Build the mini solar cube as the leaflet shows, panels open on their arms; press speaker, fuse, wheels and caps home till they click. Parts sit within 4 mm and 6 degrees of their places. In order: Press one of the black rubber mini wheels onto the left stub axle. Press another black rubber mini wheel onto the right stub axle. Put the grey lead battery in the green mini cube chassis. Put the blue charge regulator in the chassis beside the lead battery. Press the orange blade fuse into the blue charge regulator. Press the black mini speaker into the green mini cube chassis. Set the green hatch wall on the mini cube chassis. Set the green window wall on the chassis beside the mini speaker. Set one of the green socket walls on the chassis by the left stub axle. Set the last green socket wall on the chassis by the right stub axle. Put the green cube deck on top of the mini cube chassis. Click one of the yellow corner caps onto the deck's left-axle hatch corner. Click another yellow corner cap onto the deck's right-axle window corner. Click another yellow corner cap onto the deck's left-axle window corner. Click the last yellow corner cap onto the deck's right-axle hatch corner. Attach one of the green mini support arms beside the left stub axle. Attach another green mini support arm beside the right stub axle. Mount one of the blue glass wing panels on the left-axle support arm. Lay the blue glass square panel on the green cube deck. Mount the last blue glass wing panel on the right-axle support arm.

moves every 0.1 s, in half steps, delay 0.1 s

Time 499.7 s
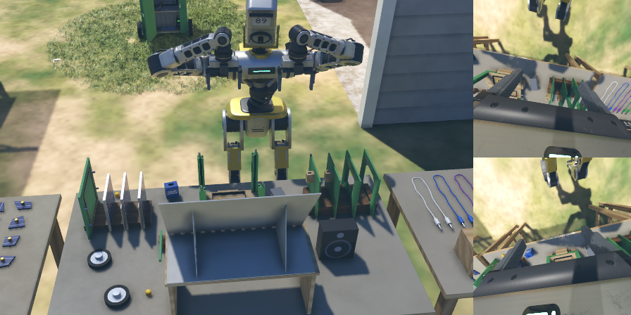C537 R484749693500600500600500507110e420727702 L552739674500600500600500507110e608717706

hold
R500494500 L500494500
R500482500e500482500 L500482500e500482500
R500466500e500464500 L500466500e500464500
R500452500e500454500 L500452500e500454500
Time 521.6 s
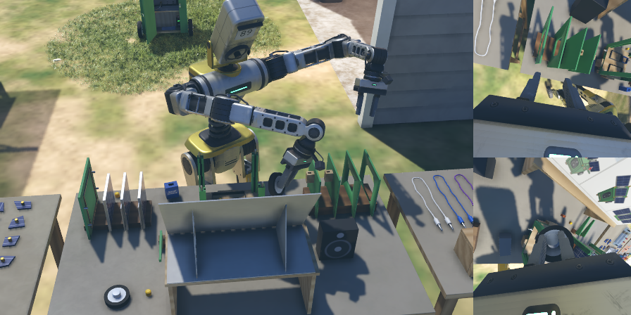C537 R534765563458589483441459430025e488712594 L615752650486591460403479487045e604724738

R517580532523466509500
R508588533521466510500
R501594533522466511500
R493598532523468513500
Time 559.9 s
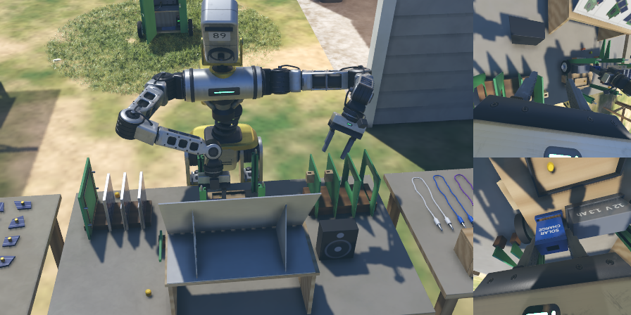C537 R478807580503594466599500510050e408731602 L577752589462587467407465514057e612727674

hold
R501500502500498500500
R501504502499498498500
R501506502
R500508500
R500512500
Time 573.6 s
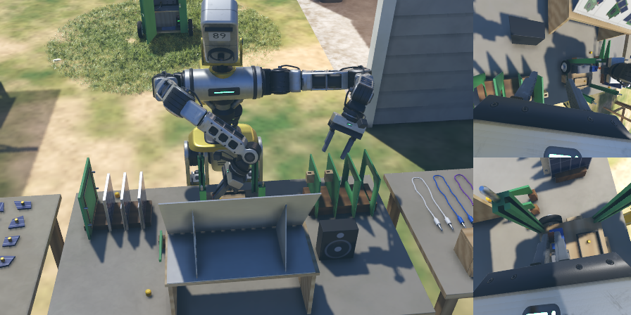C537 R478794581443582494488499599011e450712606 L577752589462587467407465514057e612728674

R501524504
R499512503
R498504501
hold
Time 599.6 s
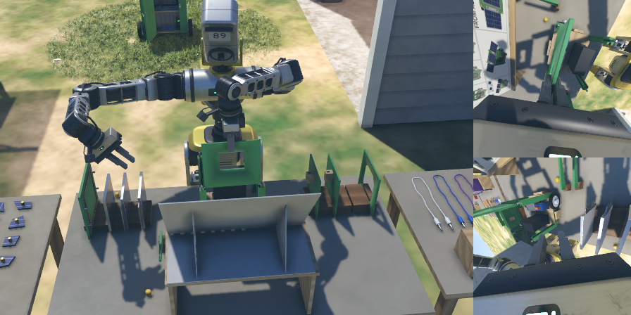C537 R411752574563576512425564486024e364726637 L493734571503600501490500599006e539695623

L498510501
L498508501
L498508501
L500506500501502502500
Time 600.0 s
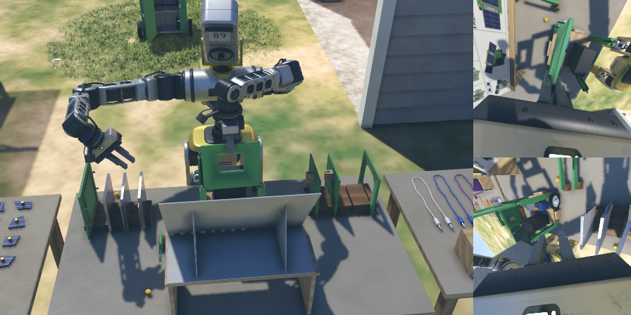C537 R411752574563576512425564486024e364726637 L492736571503600500490500599006e539695623

L506508501501502504500
L507508503500500507500e522494504
Le513494505
L501500502
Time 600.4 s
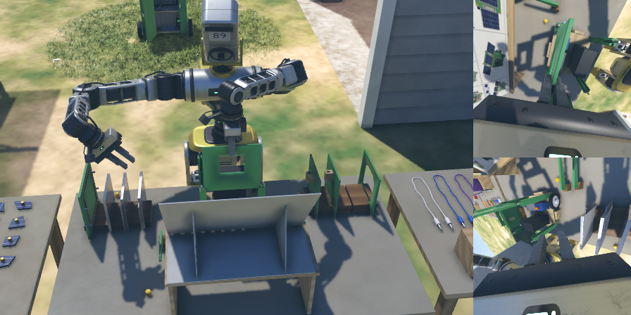C537 R411751574563577512425564486024e364726637 L494738571500600500490500599006e542695623

hold
hold
L500522500
L500546500
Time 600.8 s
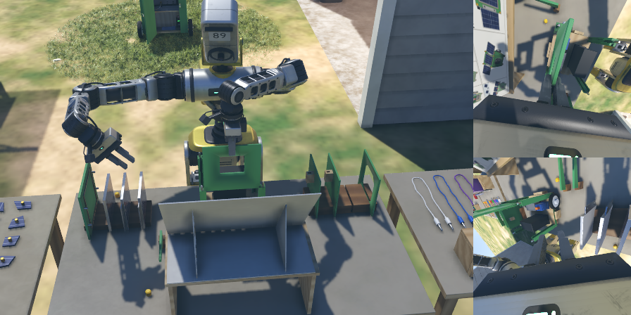C537 R411752574563576512425564486024e364726637 L494738571500600500490500599006e543695623

L502564499
L502572499
L500574500
L500574500
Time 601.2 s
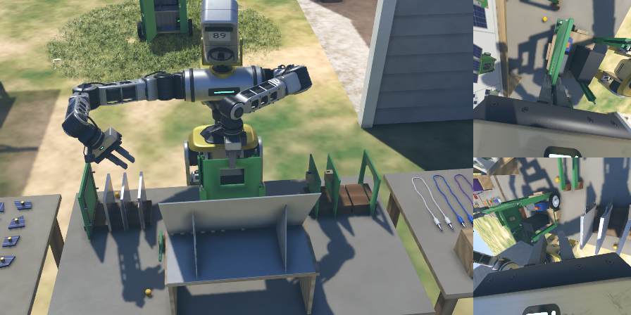C537 R411752574563576512425564486024e364726637 L494753571500600500490500599006e546699621

L501572502
L501570502
L502570503
L502570503e503524491
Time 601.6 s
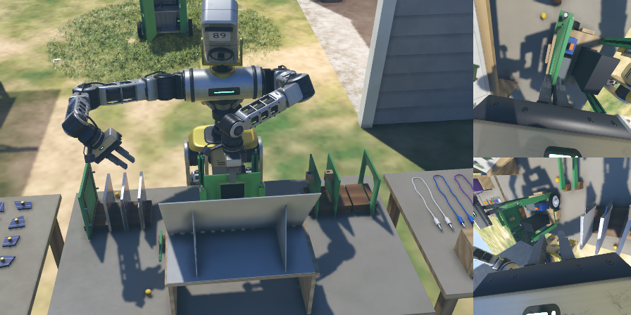C537 R411751574563576512425564486024e364726637 L494769571500600500490500599006e549705618

L501556502
L501540502
L501526502
L498516501
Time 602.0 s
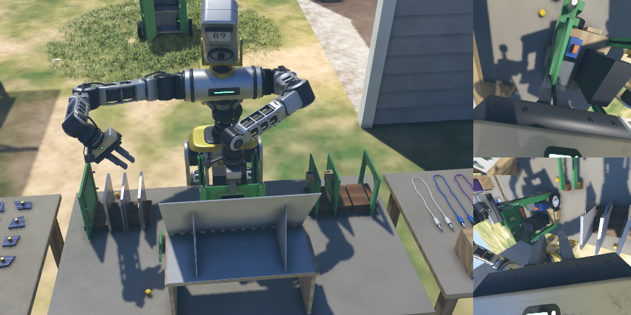C537 R411752574563576512425564486024e364726637 L494780571499600500490500599006e549710616

L498508501
hold
hold
L501504502500502500514
L501504502500502500512
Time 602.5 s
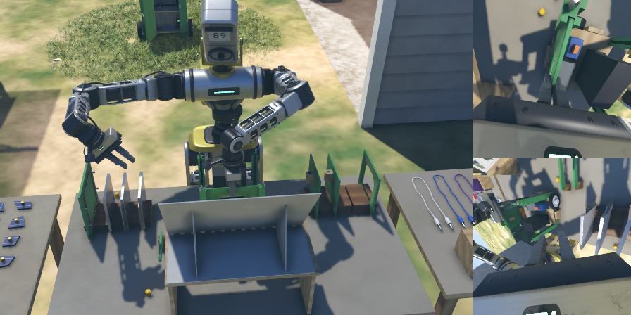C537 R411751574563576512425564486024e364726637 L494781571500600500490500599006e549711616

hold
hold
L500486500
L500462500
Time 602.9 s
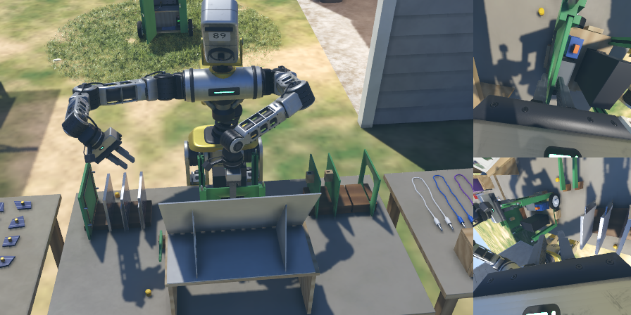C537 R411752574563576512425564486024e364726637 L494781571500600500491500600018e549711616

L503438501
L511424505
L531420513
L560424527500498500500
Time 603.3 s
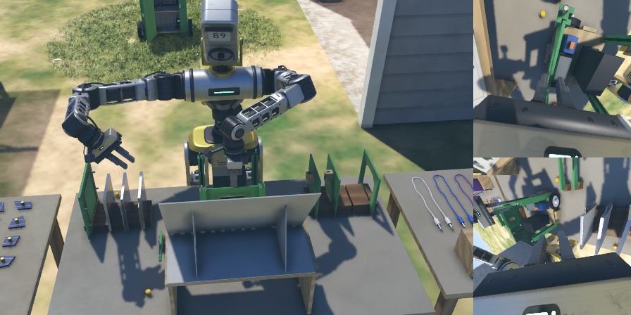C537 R411752574563576512425564486024e364726637 L495768572500600500491500600018e550706618

L588436537500494500500e580458547
L608452538497490499500e594466557
L616472539497482499512e599482561
L615490540497474499500e597494564
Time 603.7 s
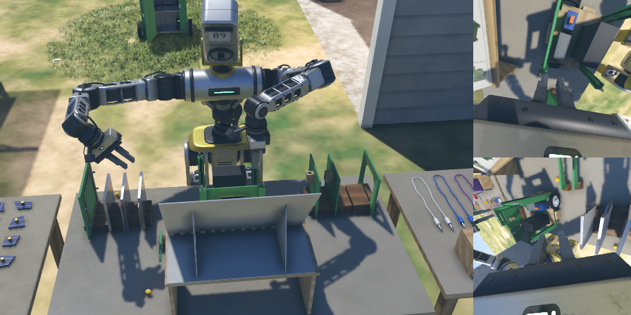C537 R411751574563576512425565486024e364726637 L515755580499600498485502599018e566698627

L614508539494468499500e592506568
L612520533493464500500e586516570
L609530532493462500500e579524570
L604534531494460502500e573530571
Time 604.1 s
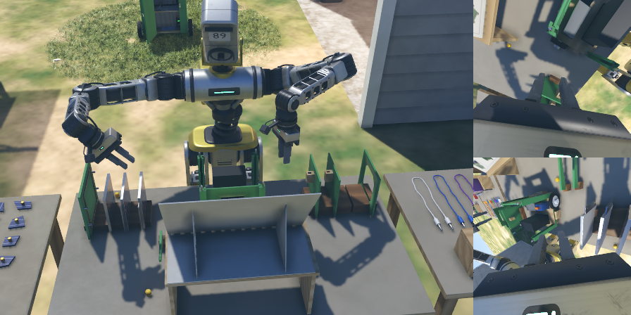C537 R411752574563576512425564486024e364726637 L540757588500600493461507592030e587699642

L602536532492460503500
L602536529492460503500
L602536529492460503500e560566573
L603534527491460504500
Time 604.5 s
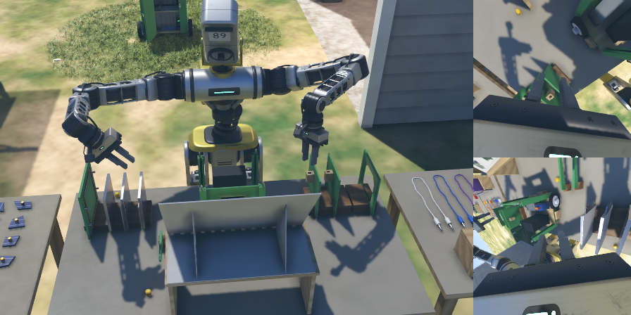C537 R411751574563576512425564486024e364726637 L562765594500599487436510576030e602707658

L603532527491460504500
L601528531491458504500
L597524536490458507500
L595522537490458507500
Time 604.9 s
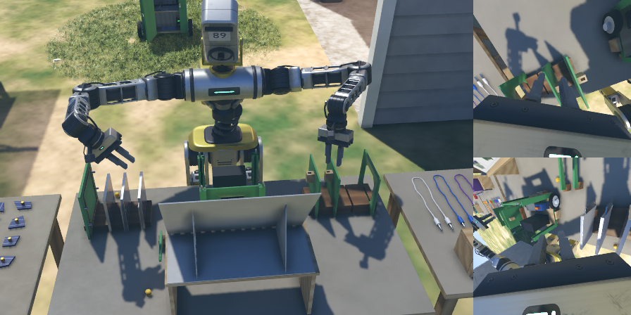C537 R411752574563576512425564486024e364726637 L584771601502598480415512551030e611723676

L594520538490456507500
L591520542490456510500
L588516544490458510500
L584514545490460510500
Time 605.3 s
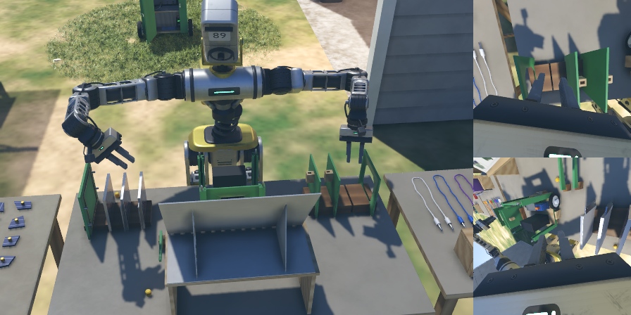C537 R411752574563576512425564486024e364726637 L604776610502596472402508520030e613739692

L572510538491464508500
L556508532493472507500
L540504523496480505500
L527502515498486504500
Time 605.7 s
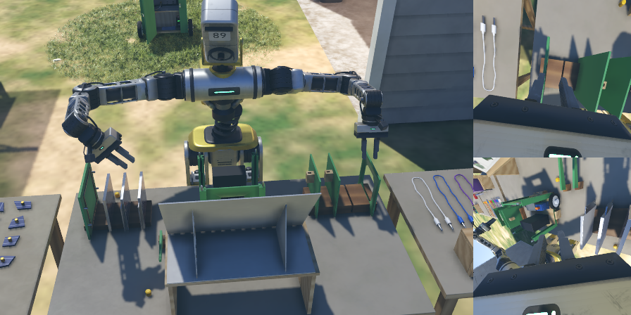C537 R411751574563576512425564486024e364726637 L618778618503594467400502496030e610749703

L516502509499492503500
L507502503498496501500
L503500501
hold
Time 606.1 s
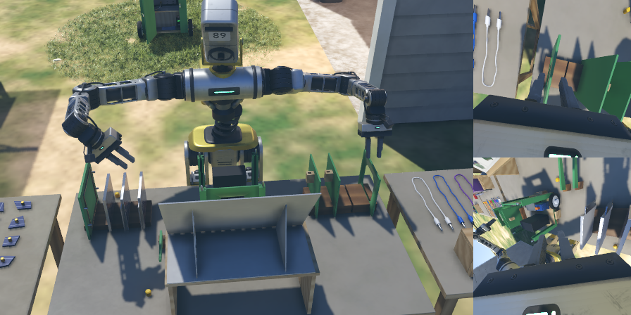C537 R411751574563576512425564486024e364726637 L622778619504594466400500490030e609750705

hold
hold
L502520499e498508501
L502542496501498502500e497512502
L502550496
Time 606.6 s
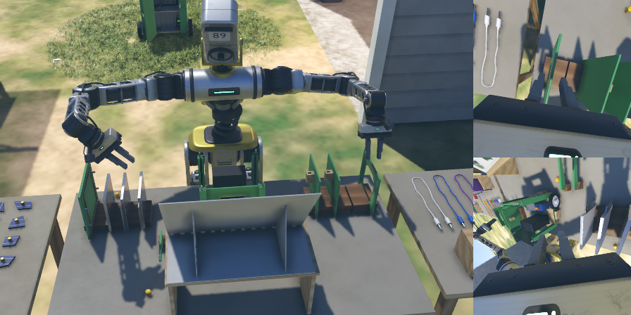C537 R411752574563576512425564486024e364726637 L622780619504594466400500490030e608751705

L502548496500500500500
L501540497
L501530497
L500516500
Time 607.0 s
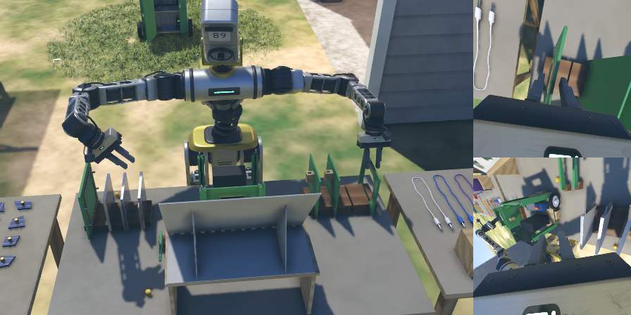C537 R411751574563577512425564486024e364726637 L622790618503594466401500490030e608752707

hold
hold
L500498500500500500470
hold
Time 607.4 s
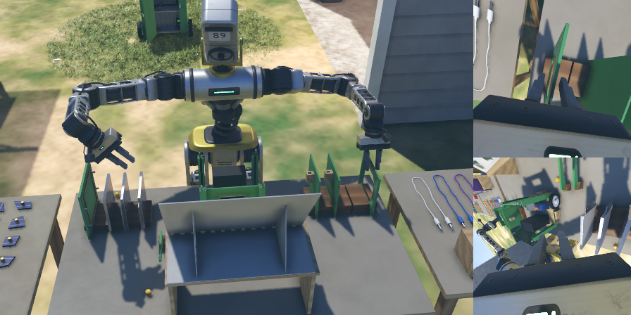C537 R411751574563576512425564486024e364726637 L622792618504594466401500490029e608752707

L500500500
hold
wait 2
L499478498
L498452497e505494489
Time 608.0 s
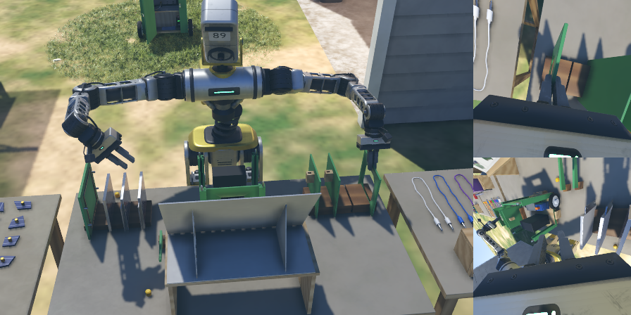C537 R411752574563576512425564486024e364726637 L622791619503594466401500490006e608752707

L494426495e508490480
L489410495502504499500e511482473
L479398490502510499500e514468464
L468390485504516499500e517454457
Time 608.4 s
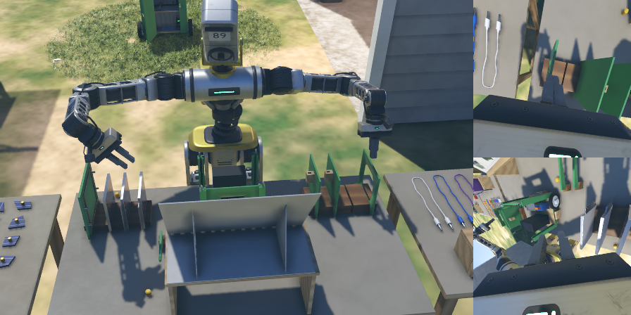C537 R411751574563576512425564486024e364726637 L620774617503594467400501492000e609750703

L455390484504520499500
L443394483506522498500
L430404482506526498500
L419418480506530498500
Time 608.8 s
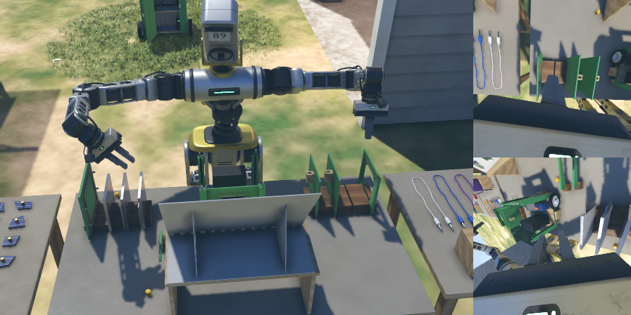C537 R411751574563577512425564486024e364726637 L610751614499595470400502507000e612739693

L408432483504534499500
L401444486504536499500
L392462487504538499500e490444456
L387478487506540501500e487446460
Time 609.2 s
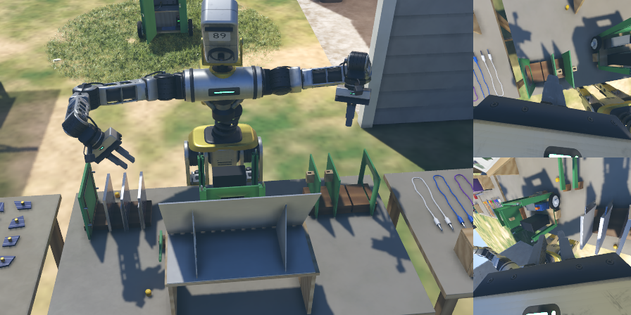C537 R411751574563577512425564486024e364726637 L589737610493596474405502533000e612726682

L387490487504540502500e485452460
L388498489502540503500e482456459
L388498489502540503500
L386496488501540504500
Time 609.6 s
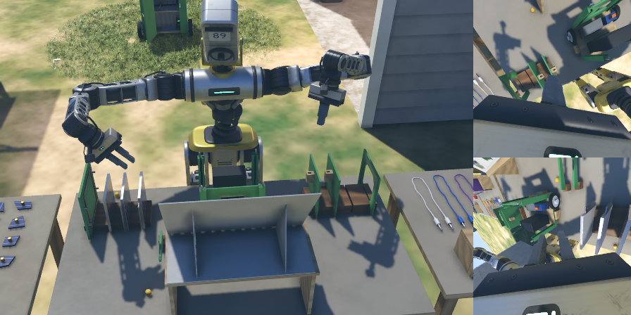C537 R411752574563577512425564486024e364726637 L565734608486597480419500559000e609715673

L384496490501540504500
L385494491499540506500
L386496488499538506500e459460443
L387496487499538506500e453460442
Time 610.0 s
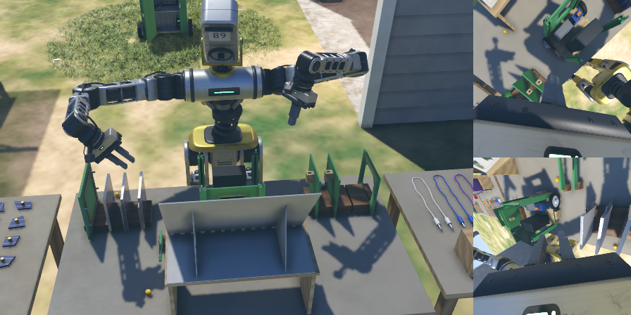C537 R411752574563577512425564486024e364726637 L540733606479597486441498580000e602706661

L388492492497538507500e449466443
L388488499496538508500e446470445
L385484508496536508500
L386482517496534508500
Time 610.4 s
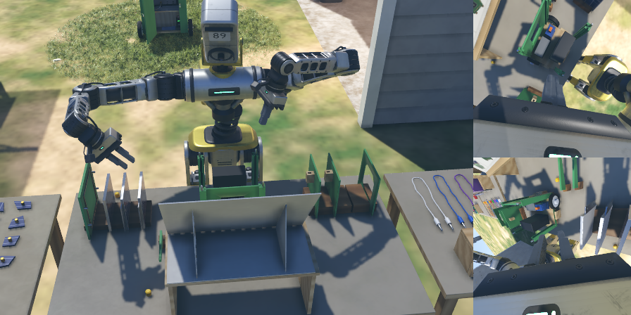C537 R411751574563577512425564486024e364726637 L515731605472596492466498594000e591697649

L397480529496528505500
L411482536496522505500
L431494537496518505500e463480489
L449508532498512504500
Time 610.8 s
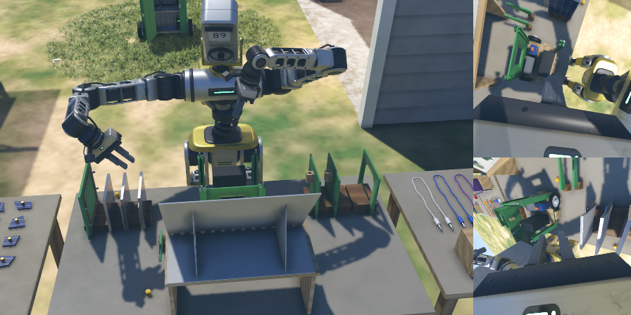C537 R411752574563577512425564486024e364726637 L494728612467594495485500599000e578692640

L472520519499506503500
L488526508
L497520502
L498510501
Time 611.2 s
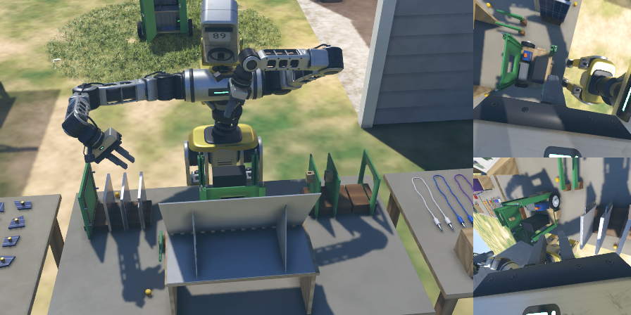C537 R411751574563576512425564486024e364726637 L488732615466594496489500599000e575691638

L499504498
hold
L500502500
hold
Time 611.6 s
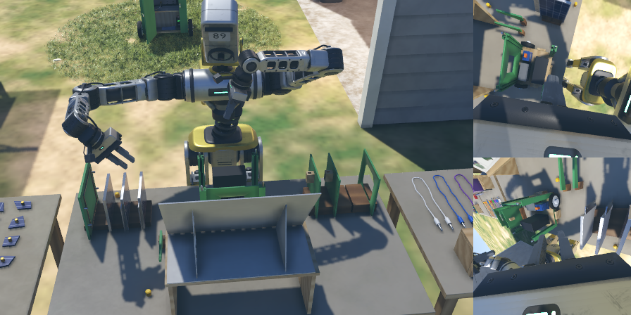C537 R411751574563576512425564486024e364726637 L488733615466594496489500599000e575691638

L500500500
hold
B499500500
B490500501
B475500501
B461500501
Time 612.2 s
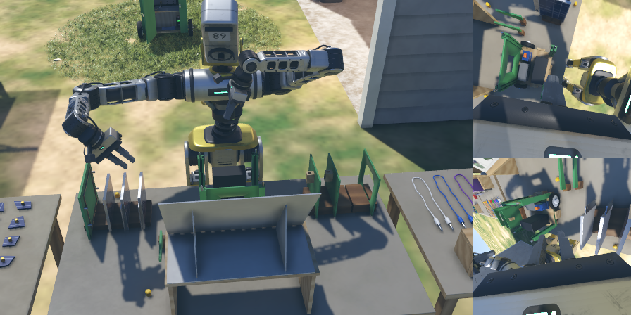C537 R411752575563576512425564486024e364726638 L488733616466594497489500599000e575691640

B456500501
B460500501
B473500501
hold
